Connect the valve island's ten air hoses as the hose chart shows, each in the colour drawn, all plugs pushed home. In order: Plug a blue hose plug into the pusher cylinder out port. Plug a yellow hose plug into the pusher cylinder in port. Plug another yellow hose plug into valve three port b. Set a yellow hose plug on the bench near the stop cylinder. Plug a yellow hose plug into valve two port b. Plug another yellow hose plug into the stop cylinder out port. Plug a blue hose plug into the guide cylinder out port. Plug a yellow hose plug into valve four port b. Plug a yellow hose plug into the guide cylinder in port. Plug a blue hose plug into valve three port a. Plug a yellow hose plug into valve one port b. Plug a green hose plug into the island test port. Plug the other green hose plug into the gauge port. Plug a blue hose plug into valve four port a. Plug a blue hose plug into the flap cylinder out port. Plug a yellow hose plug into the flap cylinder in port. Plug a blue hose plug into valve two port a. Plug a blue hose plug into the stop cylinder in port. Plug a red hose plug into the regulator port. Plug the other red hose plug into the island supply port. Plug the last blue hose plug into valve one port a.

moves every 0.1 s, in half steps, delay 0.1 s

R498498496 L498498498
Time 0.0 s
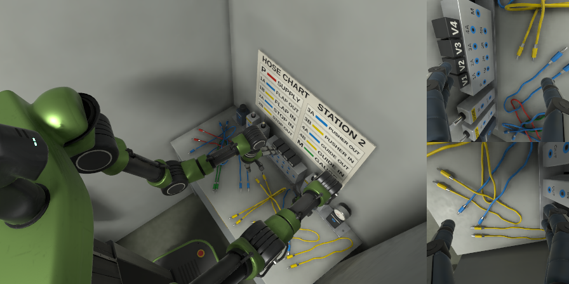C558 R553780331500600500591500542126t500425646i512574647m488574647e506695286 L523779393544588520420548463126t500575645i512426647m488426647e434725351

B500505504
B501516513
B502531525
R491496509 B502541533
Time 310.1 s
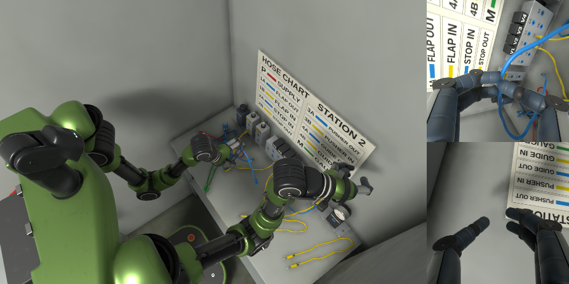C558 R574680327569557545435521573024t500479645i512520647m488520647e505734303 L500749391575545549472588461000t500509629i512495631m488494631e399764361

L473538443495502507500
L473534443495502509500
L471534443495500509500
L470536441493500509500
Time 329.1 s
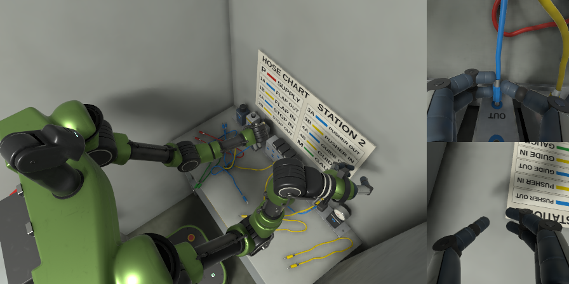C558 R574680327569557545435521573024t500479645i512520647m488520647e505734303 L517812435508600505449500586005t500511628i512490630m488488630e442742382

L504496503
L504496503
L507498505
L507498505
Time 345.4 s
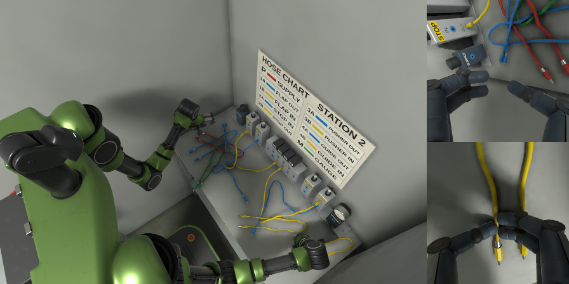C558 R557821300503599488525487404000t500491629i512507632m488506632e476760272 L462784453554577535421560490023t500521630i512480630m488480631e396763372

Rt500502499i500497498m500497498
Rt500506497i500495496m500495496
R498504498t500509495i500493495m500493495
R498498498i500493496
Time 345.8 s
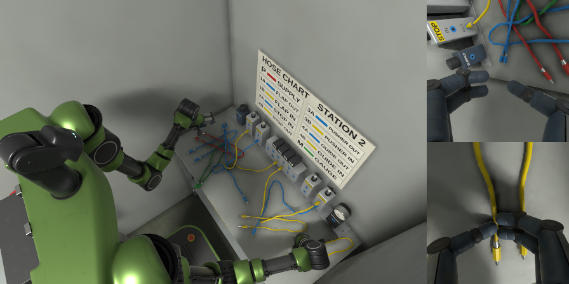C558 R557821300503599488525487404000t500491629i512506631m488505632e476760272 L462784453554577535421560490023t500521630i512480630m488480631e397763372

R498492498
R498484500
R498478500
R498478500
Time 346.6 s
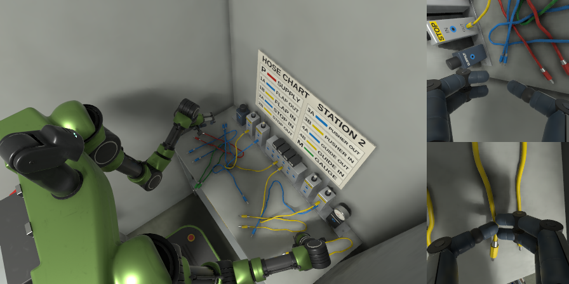C558 R557817300503599488525487404000t500492629i512505631m488505631e475760272 L462784453554577535421560490023t500521630i512480630m488480631e396763372

hold
R498498498
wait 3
R498488500502494498500
R498476500505488493500
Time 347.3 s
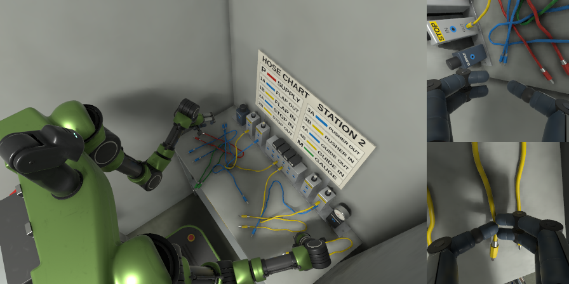C558 R557817300503599488525487404000t500492629i512505631m488505631e475760272 L462784453554577535421560490023t500521630i512480630m488480631e396763372

R498460500508478487500t500507496
R498448500510468483500
R496438502510464481500
R497436504509462479500
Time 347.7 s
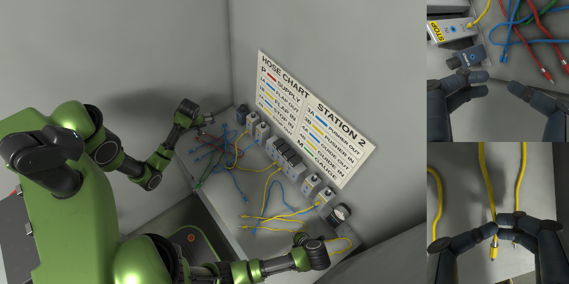C558 R557811300511599493536489407000t500492629i512505631m488504631e473761271 L462784453554577535421560490023t500521630i512480630m488480631e396763372

R497438506507462479500
R499438506507462479500
R501438506507464477500
R499440506507466475500
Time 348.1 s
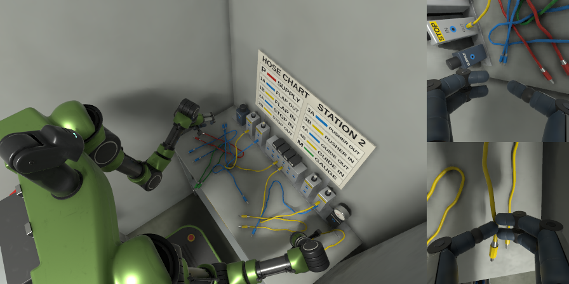C558 R557799302525597502555487418000t500492629i512505631m488504631e470762270 L462784453554577535421560490023t500521630i512480630m488480631e396763372

R499446508506468471500
R499450508506470469500
R499452508506472467500
R499452508506472467500
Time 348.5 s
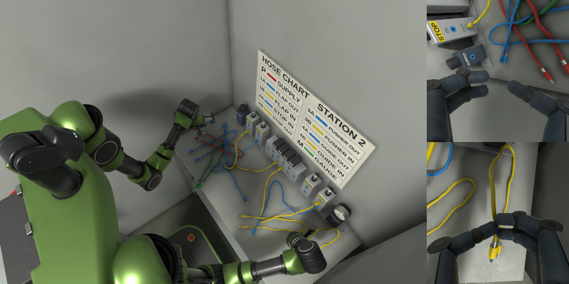C558 R558789303540591513568479430000t500492629i512505631m488504631e467762270 L462784453554577535421560490023t500521630i512480630m488480631e396763372

R499450508504472467500
R501448508502470468500
R499448510500472468500
R500448512498472466500
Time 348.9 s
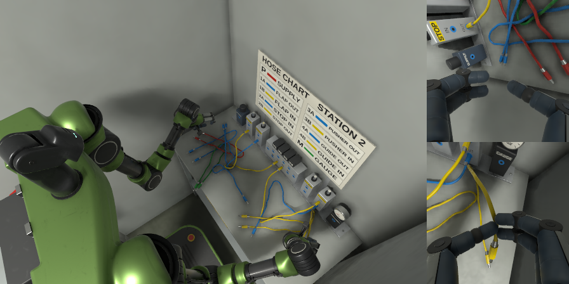C558 R558780305555580523574466442000t500492629i512505631m488505631e463763269 L462784453554577535421560490023t500521630i512480630m488480631e396763372

R502448514498472466500
R504448516496472466500
R506448515492472467500
R506446517490474467500
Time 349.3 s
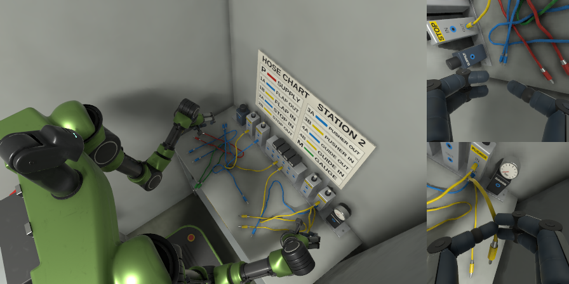C558 R559770308565568533575449457000t500492629i512505631m488504631e461764269 L462784453554577535421560490023t500521630i512480630m488480631e397763372

R506444519490474465500
R507444521488476465500
R507442523486476466500
R507442523484476466500m500494496
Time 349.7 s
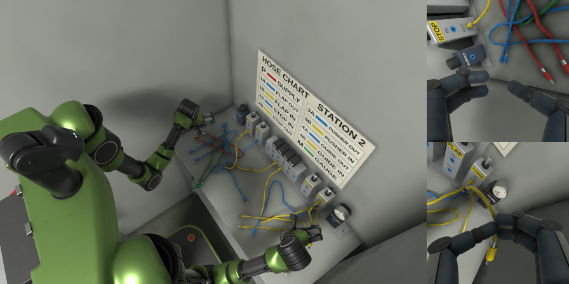C558 R561760312573556540568432473000t500492629i512504631m488504631e461764269 L462784453554577535421560490023t500521630i512480630m488480631e397763372

R505440524484476466500
R505442524482478468500
R501442526482480468500
R499442526480480466500
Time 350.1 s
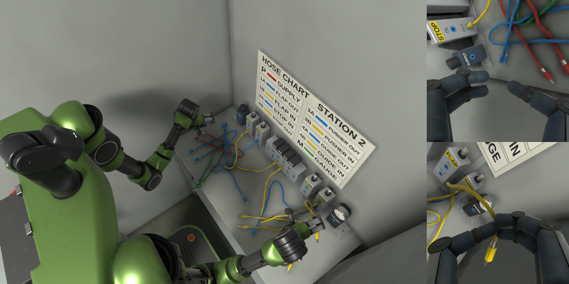C558 R563750316577545546554417490000t500492629i512504631m488504631e464763271 L462784453554577535421560490023t500521630i512480630m488480631e397763372

R495442527478480467500
R493446523478482468500
R494462517485488480500
hold
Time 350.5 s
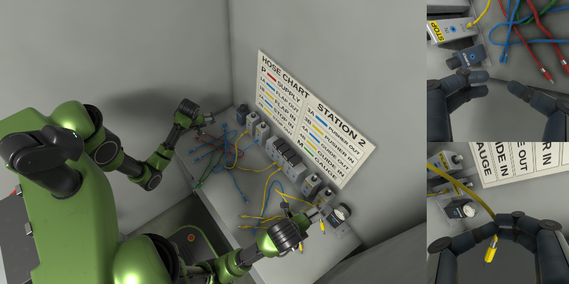C558 R562739322579536550537407508000t500492629i512504630m488504631e466762273 L462784453554577535421560490023t500521630i512480630m488480631e396763372

R498494500500500496500
hold
hold
hold
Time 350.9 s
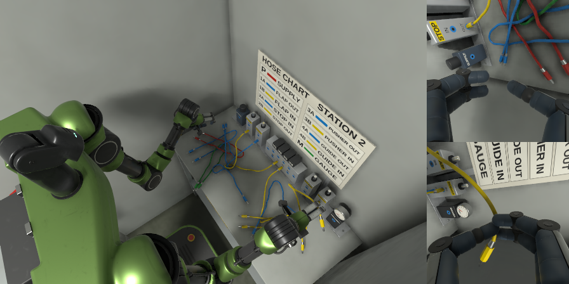C558 R562737323580533550532406511000t500493628i512501629m488504631e466762274 L462784453554577535421560490023t500521630i512480630m488480631e396763372

hold
R495478507491494489500
R490458517481488478500
R485444528476486471500
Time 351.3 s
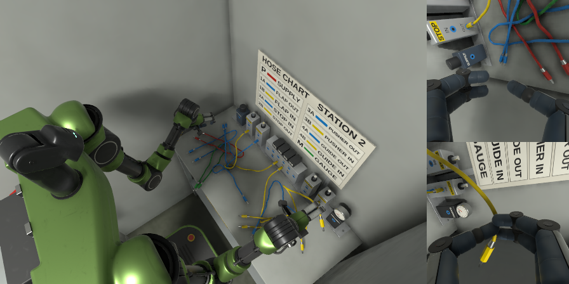C558 R562736323580533551530406513000t500493628i512501629m488504631e466762274 L462784453554577535421560490023t500521630i512480630m488480631e396763372

R480442533474486469500
R474440537472486467500
R471438540472488467500
R469436544472490469500
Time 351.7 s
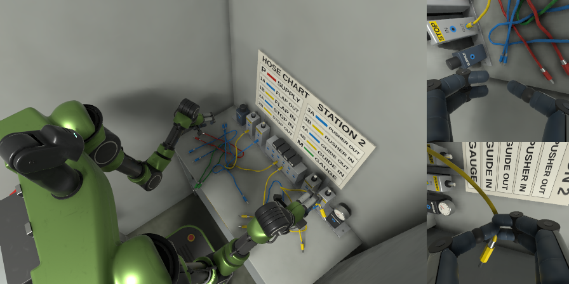C558 R559726329581526553510405531000t500493628i512501629m488504631e468761278 L462784453554577535421560490023t500521630i512480630m488480631e396763372

R466438549470490469500
R462440553468490470500
R461444555468492472500
R461446557467492474500
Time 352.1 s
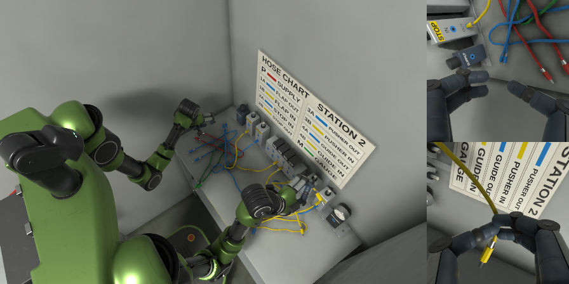C558 R553715338581521554490413548000t500493628i512501629m488504631e470760286 L462784453554577535421560490023t500521630i512480630m488480631e396763372

R461446559465492476500
R459448562463492478500
R458450564463492480500
R456454564462492483500
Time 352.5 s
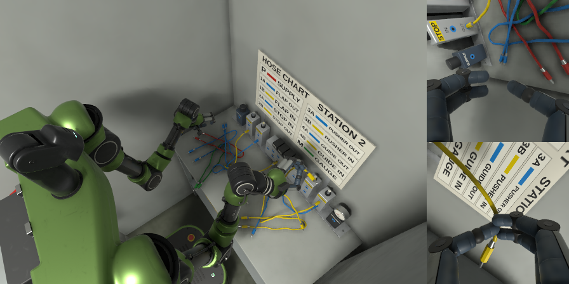C558 R547705349582521554475429565000t500493628i512501629m488504631e470756297 L462784453554577535421560490023t500521630i512480630m488480631e396763372

R453456562460492485500
R445460559460490487500
R435462557460488489500
R422466554462488487500
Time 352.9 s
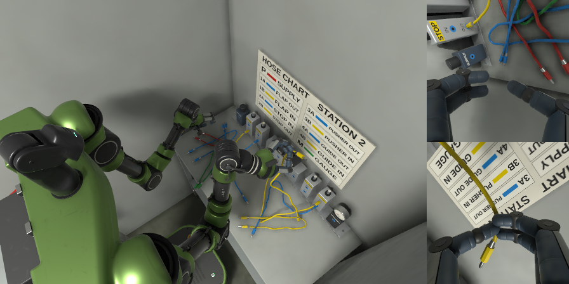C558 R538697361581526552465450579000t500493628i512501629m488504631e469750311 L462784453554577535421560490023t500521630i512480630m488480631e396763372

R411470549464488486500
R403474544468488484500
R400472539471488481500
R400476535473488481500
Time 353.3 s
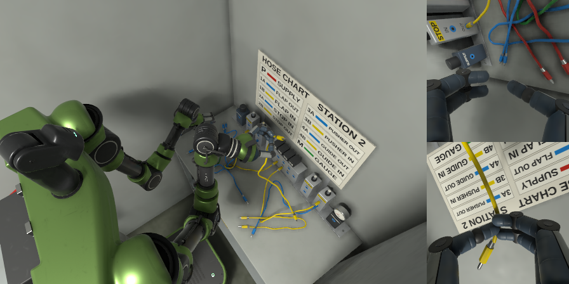C558 R523692371580532552456473585000t500493628i512501629m488504631e460746320 L462784453554577535421560490023t500521630i512480630m488480631e396763372

R399478533475490481500
R399480529478490483500
R401482527480490484500
R410486523482492486500
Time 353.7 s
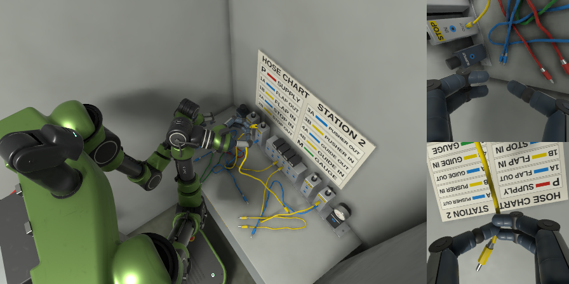C558 R505688378580531552448492585000t500493628i512501629m488504631e449745323 L462784453554577535421560490023t500521630i512480630m488480631e396763372

R424492520484494488500
R441496515487496492500
R459496509491496495500
R476496505496498497500
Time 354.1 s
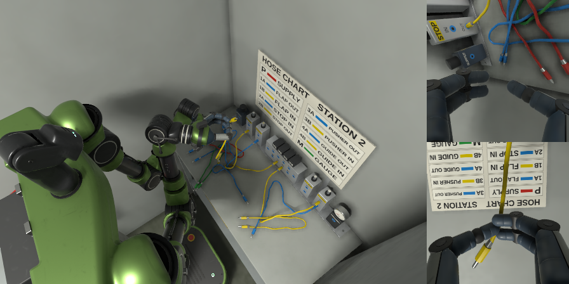C558 R490686382580531552444506583000t500494628i512501629m488504630e440744324 L462784453554577535421560490023t500521630i512480630m488480631e397763372

hold
hold
hold
hold
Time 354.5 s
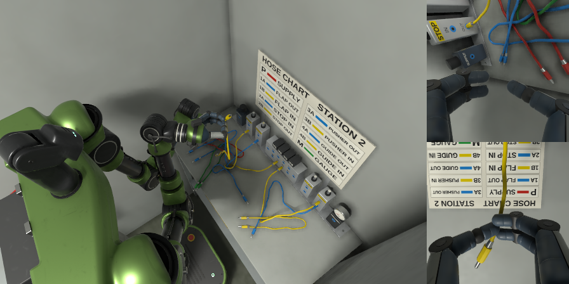C558 R487686384580531552444508582000t500494628i512501629m488504630e438744325 L462784453554577535421560490023t500521630i512480630m488480631e397763372

hold
R499500494
R501500494
hold
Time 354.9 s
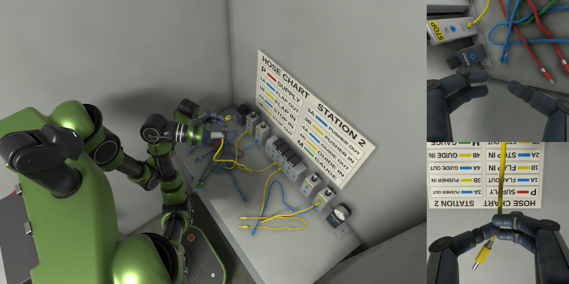C558 R487686383580531552444508582000t500494628i512501629m488504630e438744324 L462784453554577535421560490023t500521630i512480630m488480631e397763372

hold
hold
hold
hold
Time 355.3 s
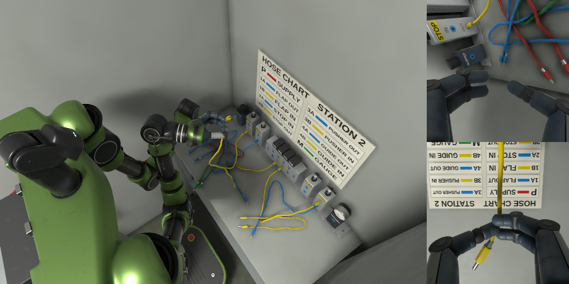C558 R488686383580531552444508582000t500494628i512501629m488504630e438744324 L462784453554577535421560490023t500521630i512480630m488480631e397763372

hold
hold
hold
hold
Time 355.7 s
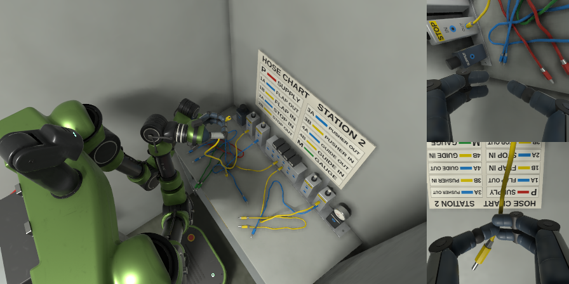C558 R488686383580531552444508582000t500494628i512501629m488504630e438744324 L462784453554577535421560490023t500521630i512480630m488480631e397763372

hold
hold
hold
hold
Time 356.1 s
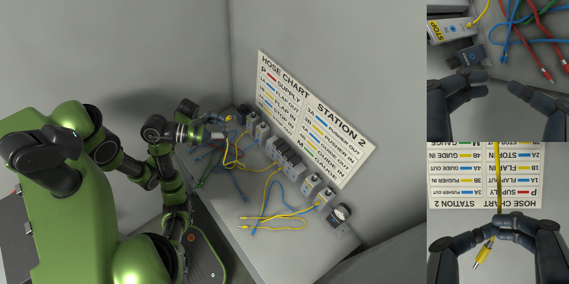C558 R488686383580531552444508582000t500494628i512501629m488504630e438744324 L462784453554577535421560490023t500521630i512480630m488480631e397763372

hold
hold
hold
hold
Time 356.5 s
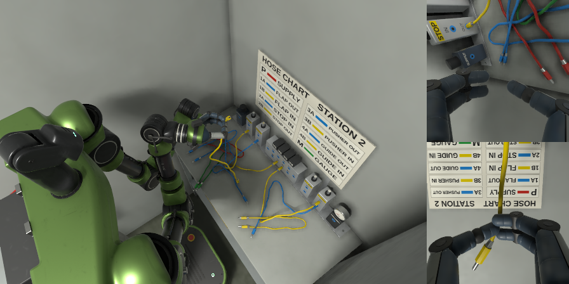C558 R488686383580531552444508582000t500494628i512501629m488504630e438744324 L462784453554577535421560490023t500521630i512480630m488480631e397763372

hold
hold
hold
hold
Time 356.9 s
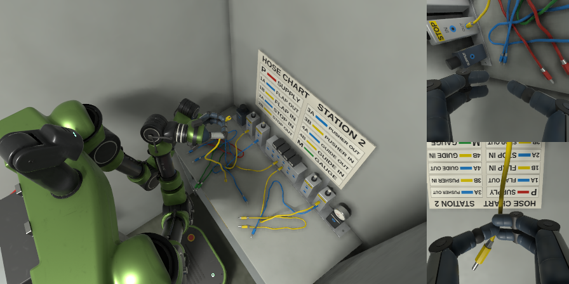C558 R488686383580531552444508582000t500494628i512501629m488504630e438744324 L462784453554577535421560490023t500521630i512480630m488480631e397763372

hold
hold
hold
hold
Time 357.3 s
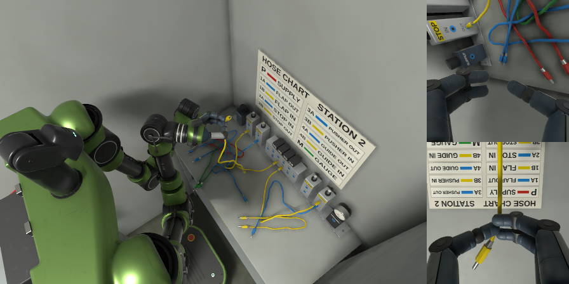C558 R488686383580531552444508582000t500494628i512501629m488504630e438744324 L462784453554577535421560490023t500521630i512480630m488480631e397763372

hold
hold
hold
hold
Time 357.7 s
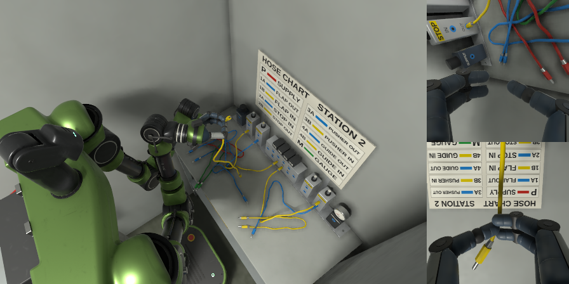C558 R488686383580531552444508582000t500494628i512501629m488504630e438744324 L462784453554577535421560490023t500521630i512480630m488480631e397763372

hold
hold
hold
hold
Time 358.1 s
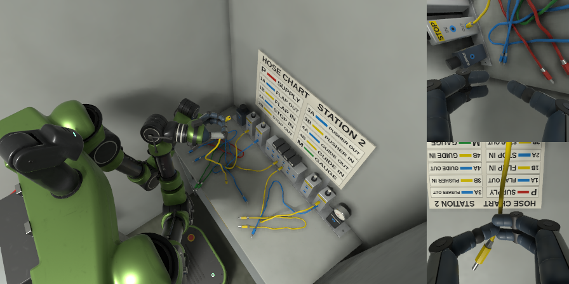C558 R488686383580531552444508582000t500494628i512501629m488504630e438744324 L462784453554577535421560490023t500521630i512480630m488480631e397763372

hold
hold
hold
hold
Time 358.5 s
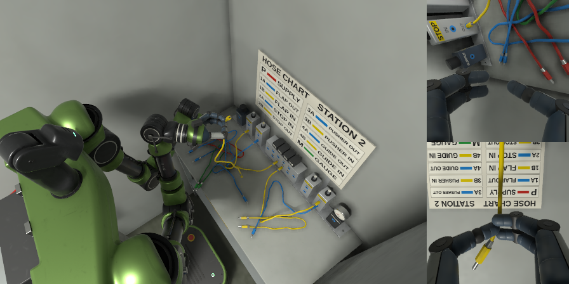C558 R488686383580531552444508582000t500494628i512501629m488504630e438744324 L462784453554577535421560490023t500521630i512480630m488480631e397763372

hold
hold
hold
hold
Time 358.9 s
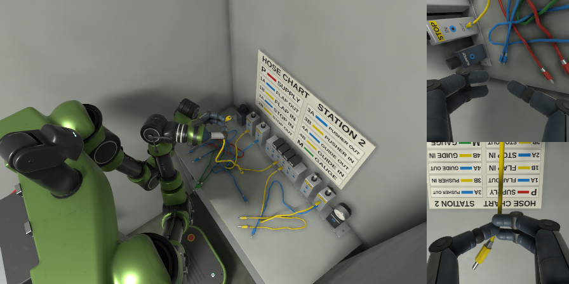C558 R488686383580531552444508582000t500494628i512501629m488504630e438744324 L462784453554577535421560490023t500521630i512480630m488480631e397763372

hold
hold
hold
hold
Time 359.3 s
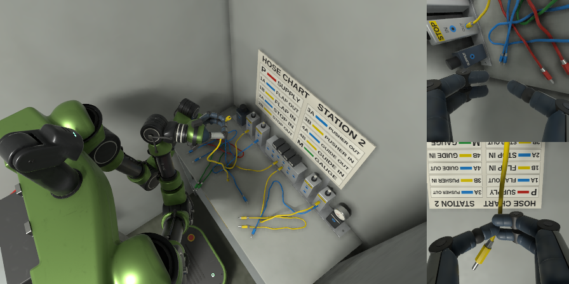C558 R488686383580531552444508582000t500494628i512501629m488504630e438744324 L462784453554577535421560490023t500521630i512480630m488480631e397763372

hold
hold
hold
R485506494
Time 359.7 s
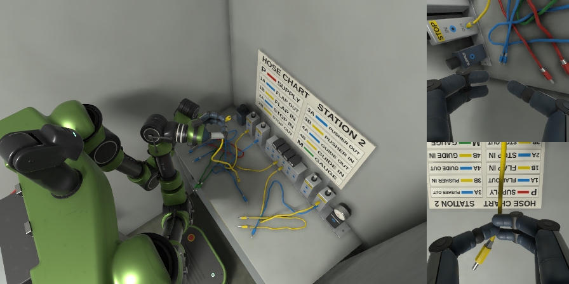C558 R488686383580531552444508582000t500494628i512501629m488504630e438744324 L462784453554577535421560490023t500521630i512480630m488480631e397763372

R469518492498498500500
R452536488496498500500
R450554486494498503500
R472572489493498507500
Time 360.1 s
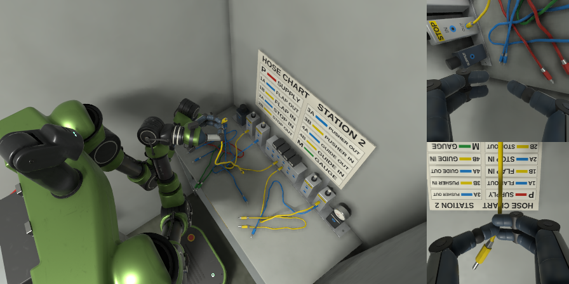C558 R483689383580531552443509582000t500494628i512501629m488504630e436746322 L462784453554577535421560490023t500521630i512480630m488480631e397763372

R505584495489496511500
R534584498488496516500
R548582498486494520500
R552578498487494522500
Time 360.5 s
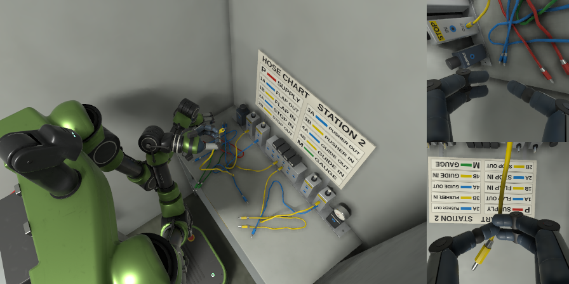C558 R482704382576539551441510580000t500494628i512501629m488504630e437751314 L461784453554577535421560490023t500521630i512480630m488480631e397763372

R554578495487492524500
R554578493487492524500
R555580491487492524500
R551584492489494526500
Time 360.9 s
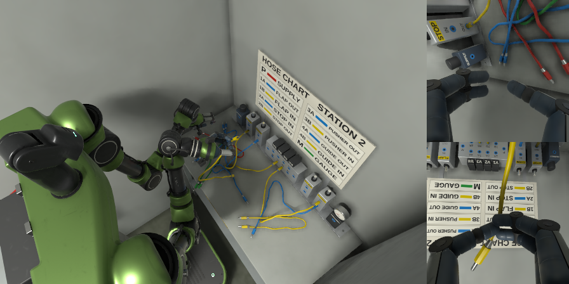C558 R493721382566555551436508576000t500493628i512501629m488504630e446755308 L462784453554577535421560490023t500521630i512480630m488480631e397763372

R549586490489494526500
R545584490491492525500
R545582490491492525500
R545584488493490527500
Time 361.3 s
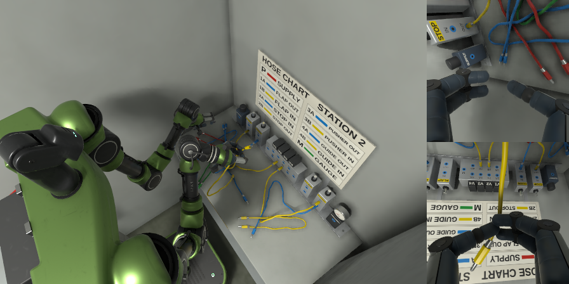C558 R501735381556567549432503573000t500493628i512501629m488504630e450757303 L462784453554577535421560490023t500521630i512480630m488480631e396763372

R544588484495490527500
R542590483497490527500
R540590483497492527500
R538588485497492527500
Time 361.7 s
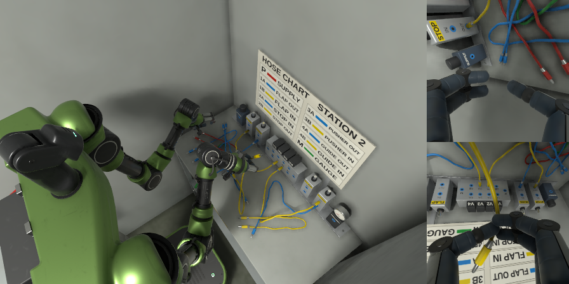C558 R508751379541577550428494569000t500493628i512501629m488504630e454759297 L462784453554577535421560490023t500521630i512480630m488480631e396763372

R539588487497492527500
R539590489495492527500
R541590491495492527500
R544588495495494527500
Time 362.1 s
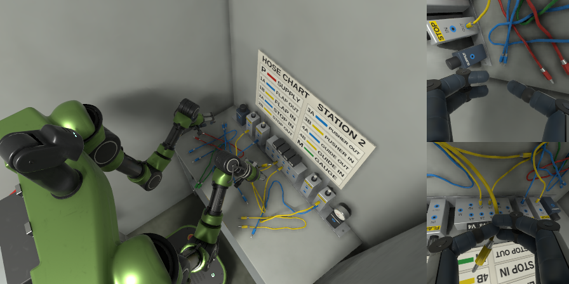C558 R515768377525583549427483566000t500493629i512501629m488504630e457760292 L462784453554577535421560490023t500521630i512480630m488480631e396763372

R544588497495496527500
R542588497495496527500
R540590497495496527500
R540588497495496527500
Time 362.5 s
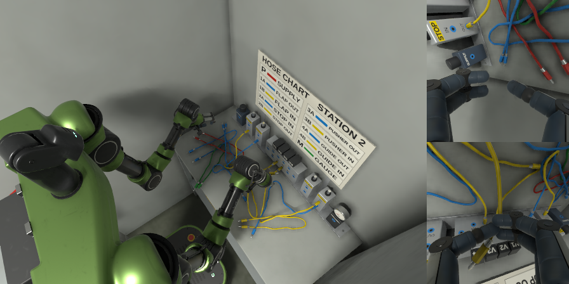C558 R523785377508588547428472564000t500493628i512501629m488504630e462760292 L462784453554577535421560490023t500521630i512480630m488480631e396763372

R538588497493498527500
R534578498495498525500
R528566499497500521500
R520548500498500514500
